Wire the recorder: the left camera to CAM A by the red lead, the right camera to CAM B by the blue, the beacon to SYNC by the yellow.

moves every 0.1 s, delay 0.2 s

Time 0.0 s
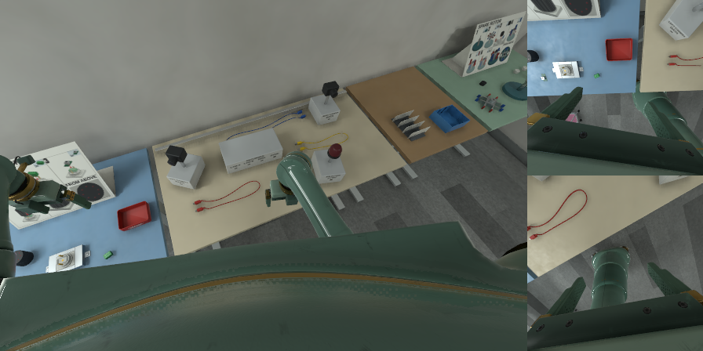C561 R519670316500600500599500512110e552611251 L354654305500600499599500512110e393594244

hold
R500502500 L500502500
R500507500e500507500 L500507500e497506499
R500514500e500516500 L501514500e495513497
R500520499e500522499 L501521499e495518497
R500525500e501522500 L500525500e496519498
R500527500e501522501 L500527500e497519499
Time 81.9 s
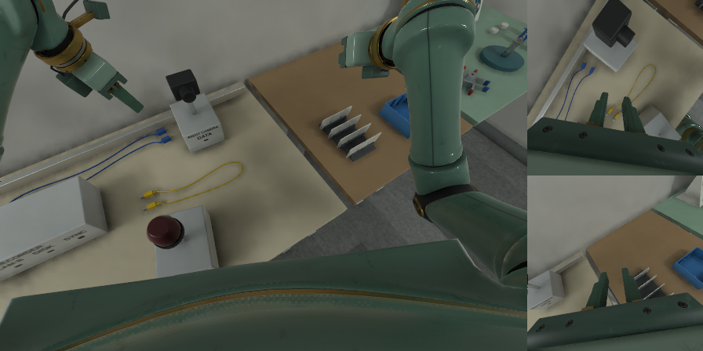C561 R546573361490564576599500512025e584593286 L430585339515597519579500438026e390569275

hold
hold
hold
R500505499e502505501 L500505499e486488498
R500514500e504513502 L500514500e476483497
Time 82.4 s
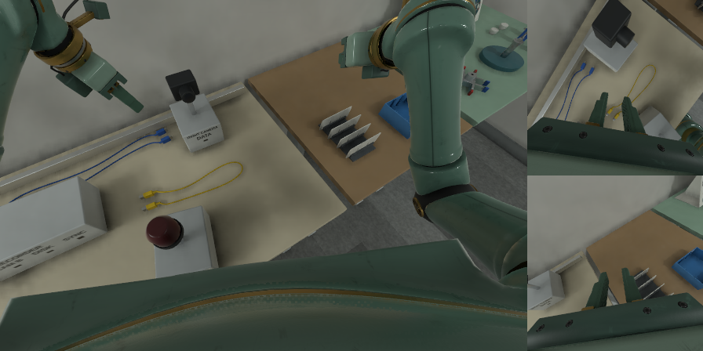C561 R546573361490564576599500512025e584593287 L430585339516597520579500438026e390569275

R500523501e505520503 L499523501e476488497
R500527501e506523502 L499527501e481497498
R500527500e507523502 L500527500e486503499
R500524499e507521503 L500524499e489506501
R500521499e507519505 L500521499e491507501
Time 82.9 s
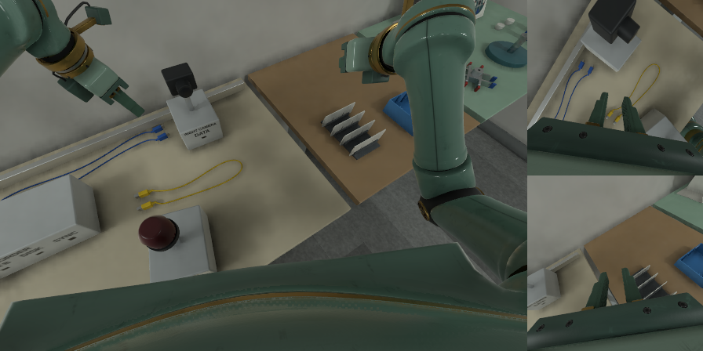C561 R547574359490564576599500512025e586593285 L431586337515597519579500438026e381557271

R500519500e509517507 L500518499e492507502
R500513499e509513511 L500512499e493506503
Re510503509
Le498496500
hold
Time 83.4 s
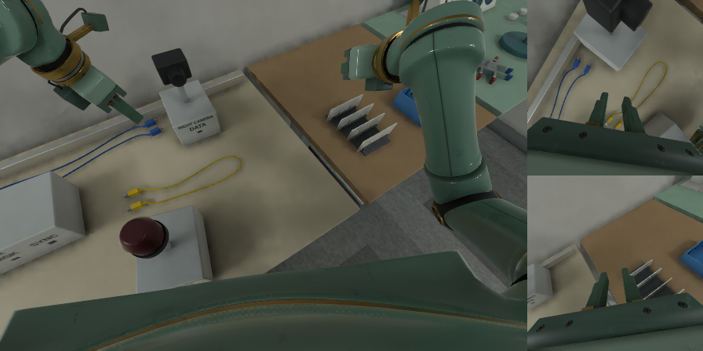C561 R547573355490564576599500512025e591591283 L431585333515597520579500438026e377549268

L500500498
hold
R500500500 L500501501
L497502504499502500500
L494505508499503501503
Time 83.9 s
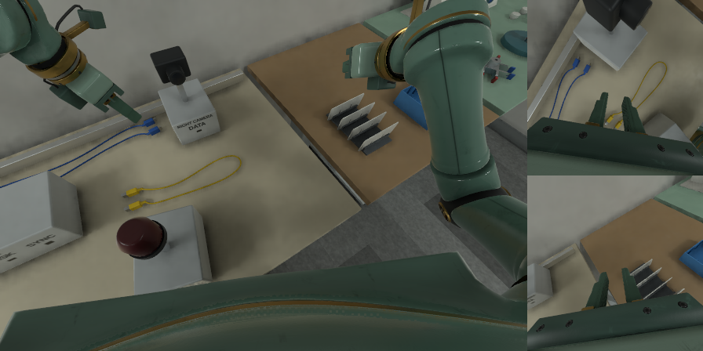C561 R547573354490564576599500512025e593590284 L431585332516597520579500438026e376547267

L490510515499505502500
L487514521498507502495
L485518525497508502500
L484521527498508502500
L486525526498508503500
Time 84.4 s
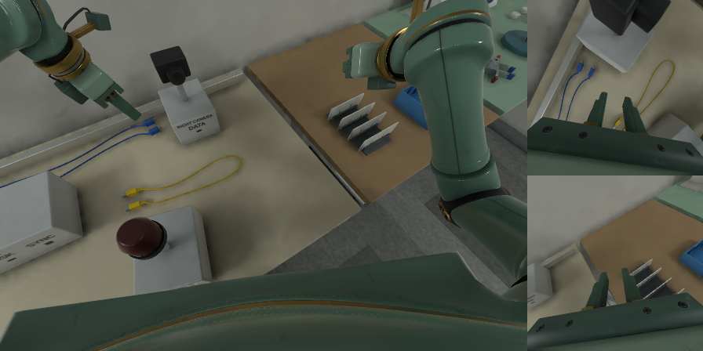C561 R547573354490564576599500512025e593590284 L427589338515598516574500433029e379549270

L488529524498508503500
L492532521499507503500
L495533518500506502500
L498533515500505502503
L501531512500504502500
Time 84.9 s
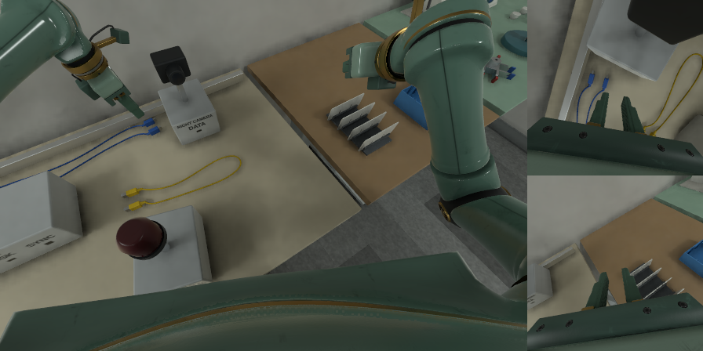C561 R547573354490564576599500512025e593590284 L421603352513599509563499423024e388555278

L502525509500503502496
L501517507
L500508504500501501500
L500503501
hold
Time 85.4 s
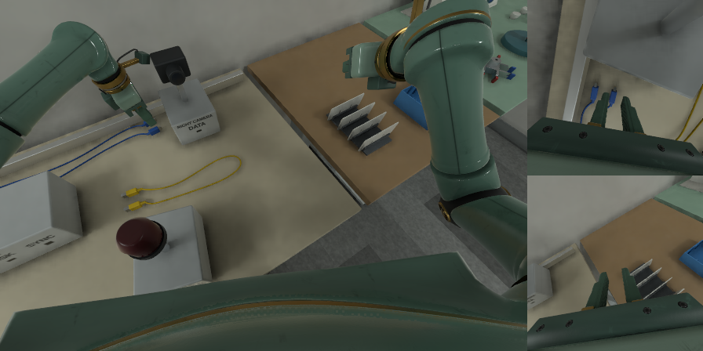C561 R547573354490564576599500512025e593590284 L421617358511599507558499418023e396561283

hold
hold
hold
L501505500
L502511501
L503514501
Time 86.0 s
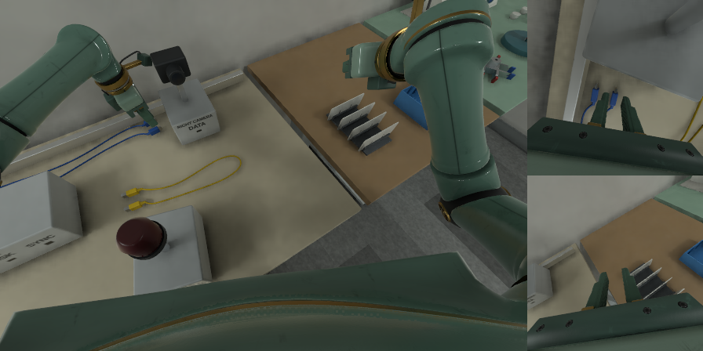C561 R547573354490564576599500512025e593590284 L421618358511599507557499418023e397561283

L503514501501500500500
L504514501
L504514501
L502509500
hold
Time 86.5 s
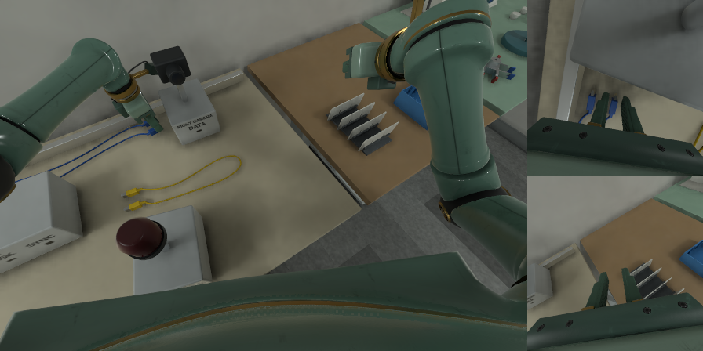C561 R547573354490564576599500512025e593590284 L422625359511599507557500418023e399564284

hold
hold
L500499500500499500478
hold
hold
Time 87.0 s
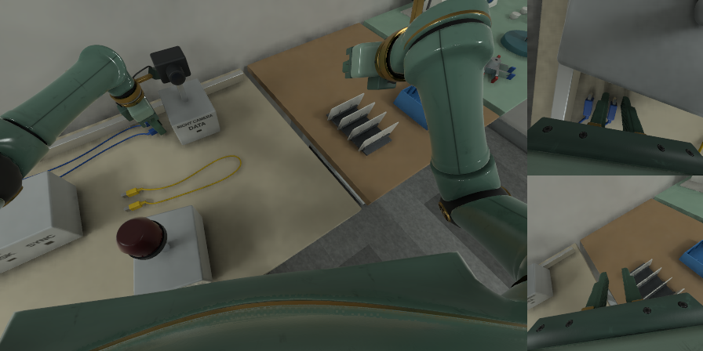C561 R547573354490564576599500512025e593590284 L423627359511599507557500418023e400566284

hold
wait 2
R495500496499499501500 L500492499
R489501492498499501500 L499483498
R481501487497498502500 L499472496
R475501483496497503500 L500467493499499499500
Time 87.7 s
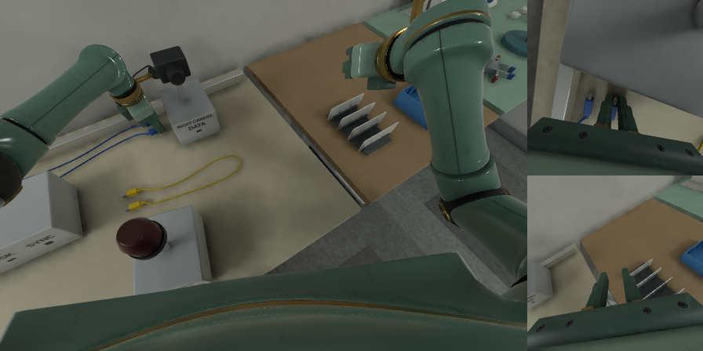C561 R546573354490565576599501513025e593590284 L423626359511599507558500419011e400565284

R470501479494497504500 L503465490496494497500
R468502478494497505500 L506468487493489495500
R466502478494496505500e493492514 L507474485492487494500
R466502479493496505500e504483519 L508480483492487494500
R467502480493496506500e504481519 L508485484493487493500
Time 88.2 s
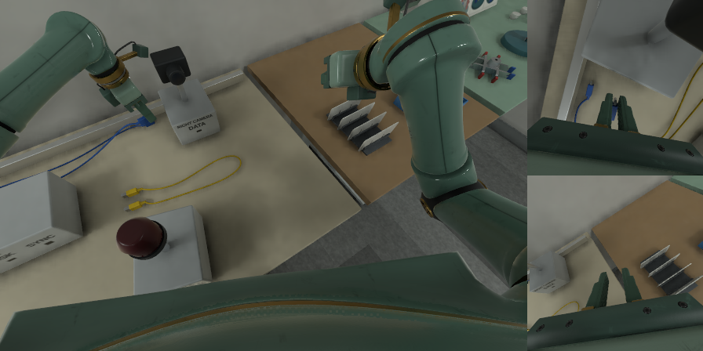C561 R533574345482569570598508517025e585591287 L424611355514599505565495424011e394559283

R467503480493496506500e500483516 L509488485493486493500
R466503480493496507500e495486514 L509490485493486492500
R465503481492496507500 L510492485494486492500
R465504483492497507500 L509495485495486492500
R465504484493497507500e475507502 L509497485495487492500
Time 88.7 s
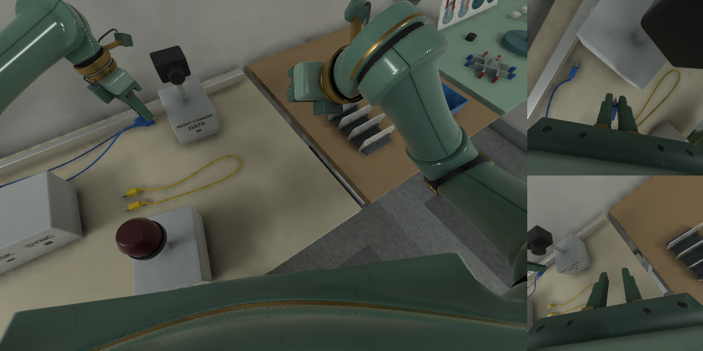C561 R515575334471575560595520522025e585582296 L428602347525597497579477444011e389555280

R464504484493497508500 L511497486495487491500
R463505484493497509500 L513497487496486491500
R463506486493497509500 L513498489497486491500
R462507487493497509500e471515490 L513498489497486490500
R462507488492497509500 L514497490497487490500
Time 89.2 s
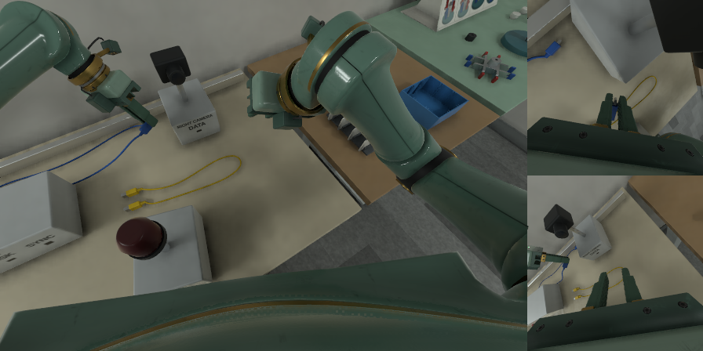C561 R496578326457577547591536523025e572585298 L434601340540592498586461468011e384556274

R463508489492498510500 L516497490498487490500
R466510491493498510500e477517482 L517498491499486491500
R467513493494498510500 L518499492499486491500
R468516497494499510500 L517498492500487490500
R469518501494499510500 L517498492500486490500
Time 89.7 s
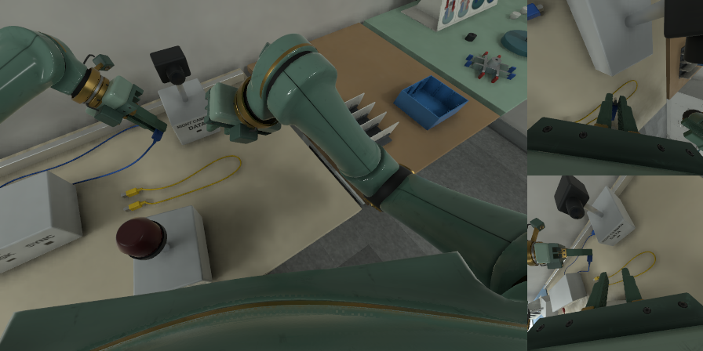C561 R476582320443575534582553520025e558592291 L441600334555583506584446491011e379559266

R472519504495499509500 L516498493501487491500
R477518505496500508500 L514498494501488492500
R482515505497500506500 L511498495501491493500
R488511504498500504500 L508498497501494495500
R494506503 L504498499501497498500
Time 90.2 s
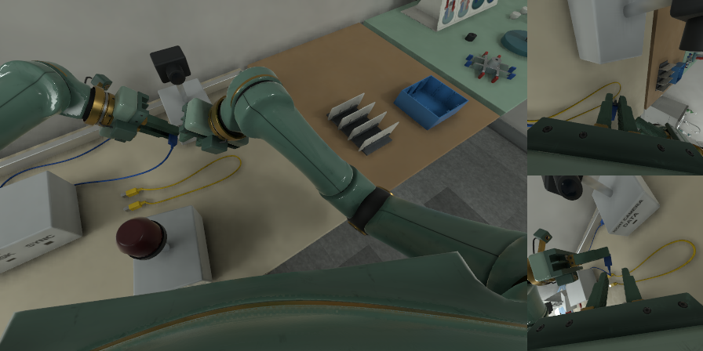C561 R460592320431568526572568515025e551598283 L450599331564574521573433510011e376562258

R499502501500500501500 L502499499
hold
hold
hold
hold
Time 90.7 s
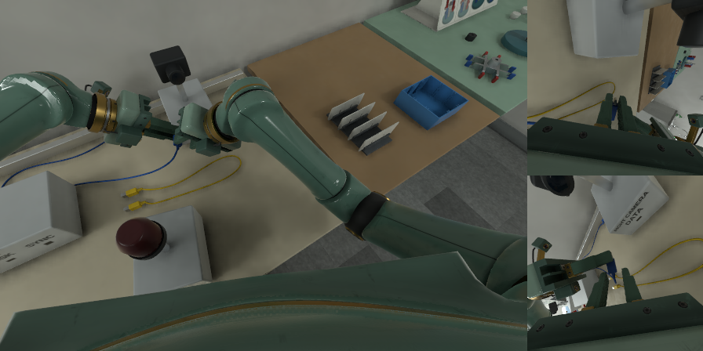C561 R457595322428566524569571514025e550599282 L452599330566571526570430514011e375563256

hold
R501500500 L501500500
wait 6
R496502500
R492505500
R490506500
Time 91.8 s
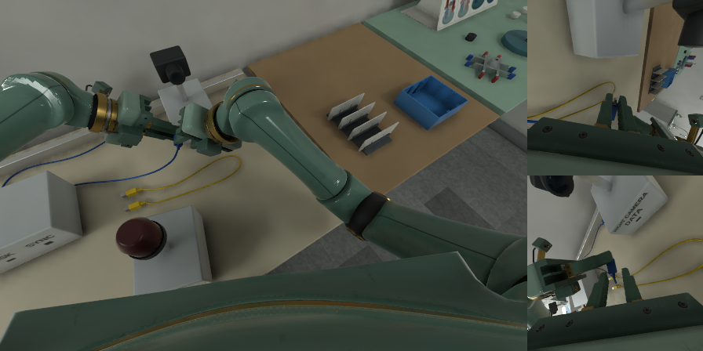C561 R457595322428566524569571514025e550599282 L452599330566571526570430514011e375563256

R491505501500501501500
R491505501
R491505501
R494502500
hold
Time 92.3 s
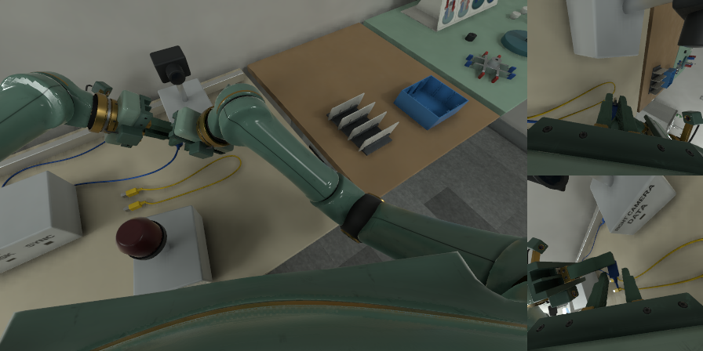C561 R452598322428565525569571513025e547599281 L452599330566571526570430514011e375563256

hold
R501500500500500500475
R500500500
hold
hold
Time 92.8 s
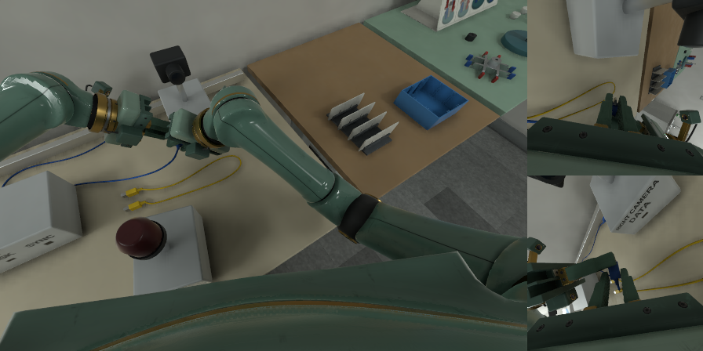C561 R451599323428565525569571513016e546599280 L452599330566571526570430514011e375563256

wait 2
L501500500500499500515
L501500500500499500512
L500500500500500500500
hold
L499497499
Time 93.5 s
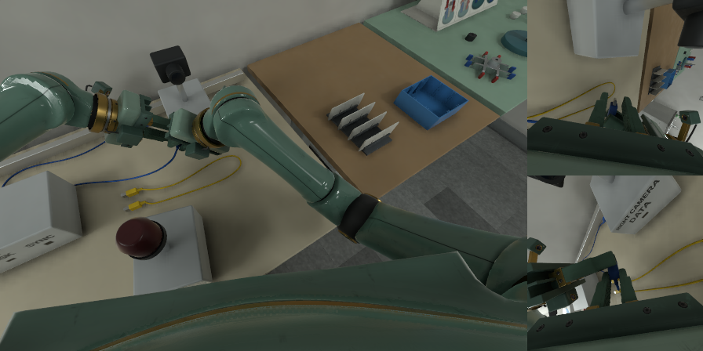C561 R451598323428565525569571513016e546599281 L452599330566571526570430514026e375563256

L497494499
L493490499
L489486498
R501501500500500499500 L484486496
R503502500500499497500 L480490496
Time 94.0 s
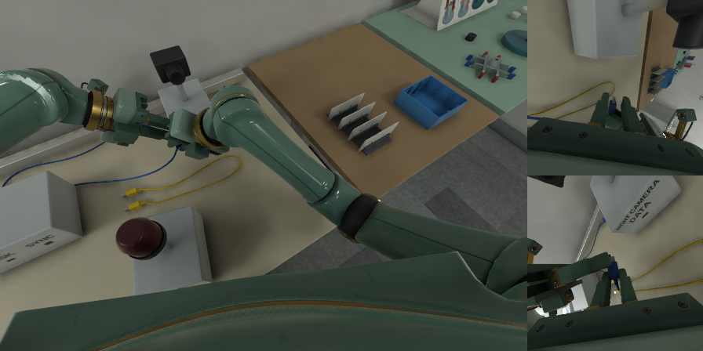C561 R451599323428565525569571513016e546599281 L451598330566571526570430514023e374562256

R504504501501497494500 L476495497500498503500
R505507502501496491500 L474499498501496506500
R506509503501496489500 L476502499501495508500
R507510504502495488500 L479505499501495509500
R508510505502495488500 L482508499501494509500
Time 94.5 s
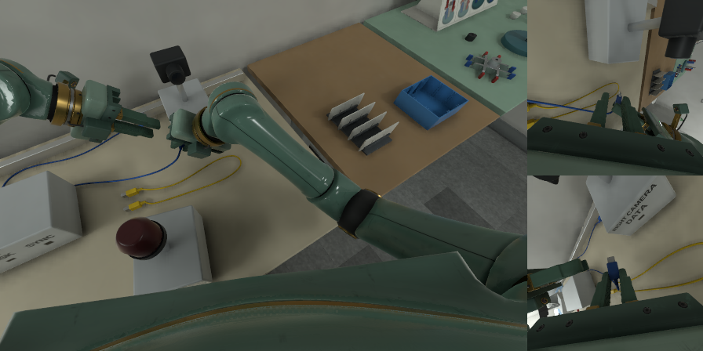C561 R452601323433570523574565516016e546597283 L440593329562573528572433516023e370556250

R508511505502495488500 L485509499501494509500
R507511505503495488500 L486510498500494509500
R506510507504495488500 L488510499500493510500
R506510508504495487500 L489511499500493510500
R506510509504496488500 L490511500500493509500
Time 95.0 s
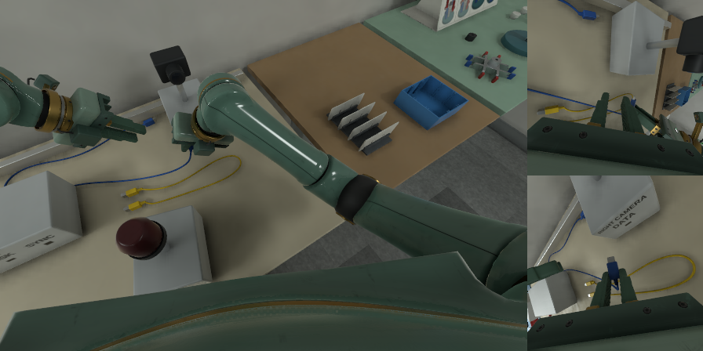C561 R456607326448583521584547526016e544593288 L430597328546581535580445523023e368554246

R505510509505496488500 L490512500500493509500
R505511509505496489500 L493514499500493510500
R505511510505495489500 L493515499500493510500
R503511512506495489500 L493515499500493509500
R502510514506496489500 L493514498499493509500
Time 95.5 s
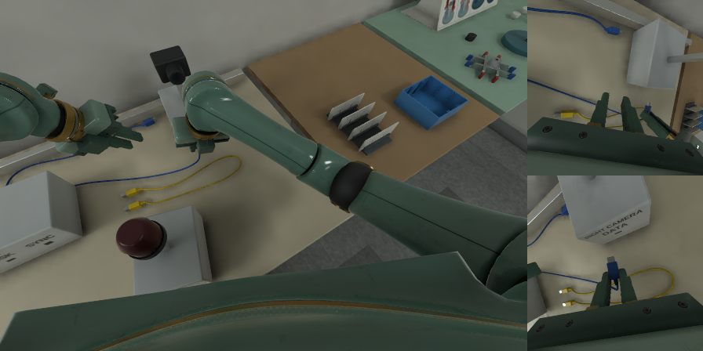C561 R459613331465591524590525536016e541588292 L425604328527588540585459534023e369555247

R502510514506497490500 L494513499499493508500
R501508513505497492500 L495511500499494507500
R500506509504498495500 L496510500500495506500
R501504505503499497500 L498506500500497504500
R501502502 L499503499
